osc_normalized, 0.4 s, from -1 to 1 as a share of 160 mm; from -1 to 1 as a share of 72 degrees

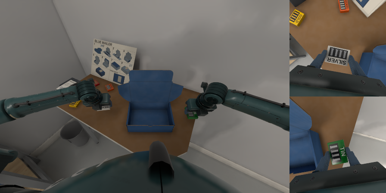R 470 -201 114, 31 3 -95, 10 -99 0, 49. L 466 274 114, 41 12 -90, 23 -97 -2, 69. Base. Camera 109 8 574, 70 7 -71, 10 -99 0

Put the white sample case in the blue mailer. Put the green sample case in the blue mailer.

[-0.136, 0.712, 0.000, 0.006, -0.002, -0.001, 0.27, -0.233, -0.156, -0.002, 0.001, 0.003, -0.077, -0.09, 0.000, 0.000, 0.000]
